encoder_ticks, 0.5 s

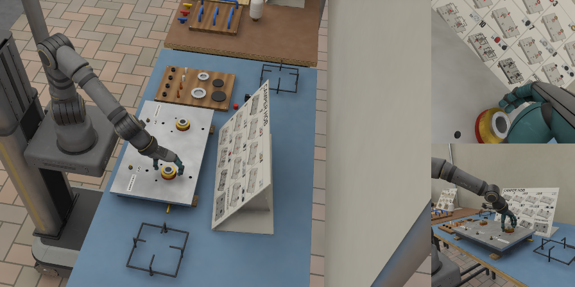R joints 67 0 37 120 34 32 -54, 442 -149 65, 0 0 -100, 100 -2 0, 62, tips 13 2 104, 20 77 106, 6 77 106. Torso joints 460. Base. Camera 713 -1008 1229, -9 65 -76, 98 17 3
2810,2043,2466,3413,2438,2408,1433,62,13,2,104,20,77,106,6,77,106,460,0,0,2048

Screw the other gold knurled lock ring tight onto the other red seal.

2807,2338,2491,3103,2308,2838,908,62,13,1,105,20,77,105,6,77,105,460,0,0,2048
